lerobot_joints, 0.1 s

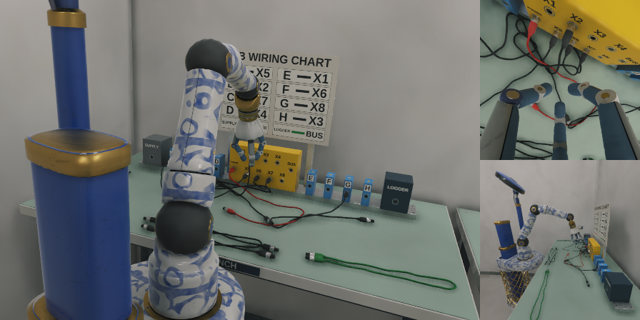R joints -27 23 -10 89 2 52 98, 584 170 155, 29 5 -96, 16 -99 -1, 28, tips 0 -22 147, 19 11 146, -19 11 147. Torso joints 471. Base. Camera -478 -455 545, 81 50 -31, 55 -84 6
{"j1.pos": -26.8, "j2.pos": 22.7, "j3.pos": -10.0, "j4.pos": 88.8, "j5.pos": 2.0, "j6.pos": 51.7, "j7.pos": 98.2, "grip.pos": 20, "thumb_x.pos": 0.0, "thumb_y.pos": -22.2, "thumb_z.pos": 146.7, "index_x.pos": 18.6, "index_y.pos": 11.5, "index_z.pos": 146.3, "middle_x.pos": -19.4, "middle_y.pos": 11.1, "middle_z.pos": 146.9, "t1.pos": 471.3, "forward.pos": 0.0, "left.pos": 0.0, "turn_left.pos": 0.0}

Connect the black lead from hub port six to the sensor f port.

{"j1.pos": -27.0, "j2.pos": 22.8, "j3.pos": -10.0, "j4.pos": 88.7, "j5.pos": 1.8, "j6.pos": 51.7, "j7.pos": 98.5, "grip.pos": 20, "thumb_x.pos": 0.0, "thumb_y.pos": -22.2, "thumb_z.pos": 146.7, "index_x.pos": 18.6, "index_y.pos": 11.9, "index_z.pos": 147.0, "middle_x.pos": -20.1, "middle_y.pos": 11.6, "middle_z.pos": 146.7, "t1.pos": 471.3, "forward.pos": 8.1, "left.pos": -36.4, "turn_left.pos": 0.1}
